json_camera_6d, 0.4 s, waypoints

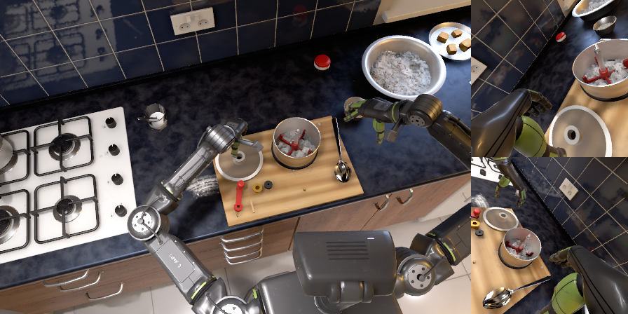R 380 -84 1166, 0 45 89, -70 -64 32, 96, tips 15 -12 123, 21 104 125, 4 107 125, -13 107 122, -27 103 103. L 10 -47 1276, 4 45 89, -28 86 -42, 73, tips 15 -3 125, 21 -91 125, 4 -91 125, -13 -91 122, -28 -93 108. Base. Camera 1263, -4 -45 -89
{"right": {"position": [0.380, -0.084, 1.166], "rotation": [-0.715, 0.624, -0.316, -0.699, -0.640, 0.318], "gripper": 0.096, "thumb": [0.015, -0.012, 0.123], "index": [0.021, 0.104, 0.125], "middle": [0.004, 0.107, 0.125], "ring": [-0.013, 0.107, 0.122], "little": [-0.027, 0.103, 0.103]}, "left": {"position": [0.010, -0.047, 1.276], "rotation": [0.959, 0.231, -0.162, -0.279, 0.862, -0.424], "gripper": 0.073, "thumb": [0.015, -0.003, 0.125], "index": [0.021, -0.091, 0.125], "middle": [0.004, -0.091, 0.125], "ring": [-0.013, -0.091, 0.122], "little": [-0.028, -0.093, 0.108]}, "base": [0.000, 0.000, 0.000]}

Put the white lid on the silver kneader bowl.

{"right": {"position": [0.380, -0.085, 1.167], "rotation": [-0.714, 0.624, -0.316, -0.700, -0.640, 0.317], "gripper": 0.096, "thumb": [0.015, -0.013, 0.123], "index": [0.021, 0.106, 0.124], "middle": [0.004, 0.107, 0.125], "ring": [-0.013, 0.107, 0.122], "little": [-0.028, 0.104, 0.102]}, "left": {"position": [0.012, -0.032, 1.307], "rotation": [0.959, 0.231, -0.162, -0.279, 0.863, -0.421], "gripper": 0.073, "thumb": [0.015, -0.003, 0.125], "index": [0.021, -0.091, 0.125], "middle": [0.004, -0.090, 0.125], "ring": [-0.013, -0.091, 0.122], "little": [-0.028, -0.093, 0.108]}, "base": [0.000, 0.000, 0.000]}
